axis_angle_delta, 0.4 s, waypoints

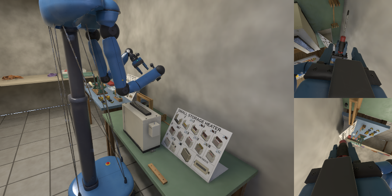R 509 -33 425, 28 83 -47, -86 0 -51, 33. L 471 59 489, 41 -57 -71, 87 0 50, 61. Base. Camera -234 -1171 708, 49 81 -32, 86 -51 0

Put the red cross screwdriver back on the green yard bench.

right position: 0.0 0.0 0.0; rotation: 1.00 -0.07 0.07 0.1; gripper: 0.0
left position: 4.1 -5.7 -7.1; rotation: -0.04 -1.00 0.08 0.1; gripper: 5.1
base: 0.0 0.0 0.0
